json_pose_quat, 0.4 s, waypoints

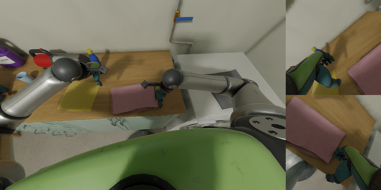R 300 -151 921, -47 6 -88, 87 -11 -48, 62, tips 15 9 124, 21 87 125, 4 85 125, -12 85 121, -28 87 109. L 473 137 1007, 3 -1 -100, -98 17 -3, 65, tips 15 -9 125, 21 -89 126, 4 -88 125, -12 -87 122, -28 -88 109. Camera 112 -14 1431, 44 -10 -89, -22 -98 0
{"right": {"position": [0.300, -0.151, 0.921], "rotation": [0.184, -0.727, -0.642, 0.162], "gripper": 0.062, "thumb": [0.015, 0.009, 0.124], "index": [0.021, 0.087, 0.125], "middle": [0.004, 0.085, 0.125], "ring": [-0.012, 0.085, 0.121], "little": [-0.028, 0.087, 0.109]}, "left": {"position": [0.473, 0.137, 1.007], "rotation": [0.010, -0.643, 0.766, -0.012], "gripper": 0.065, "thumb": [0.015, -0.009, 0.125], "index": [0.021, -0.089, 0.126], "middle": [0.004, -0.088, 0.125], "ring": [-0.012, -0.087, 0.122], "little": [-0.028, -0.088, 0.109]}}

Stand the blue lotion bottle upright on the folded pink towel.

{"right": {"position": [0.342, -0.203, 0.948], "rotation": [0.154, -0.702, -0.681, 0.141], "gripper": 0.061, "index": [0.021, 0.084, 0.125]}, "left": {"position": [0.554, 0.159, 1.061], "rotation": [0.002, -0.675, 0.738, -0.002], "gripper": 0.061, "thumb": [0.015, -0.010, 0.125], "index": [0.021, -0.085, 0.126], "middle": [0.004, -0.085, 0.125], "ring": [-0.012, -0.086, 0.122], "little": [-0.028, -0.087, 0.109]}}
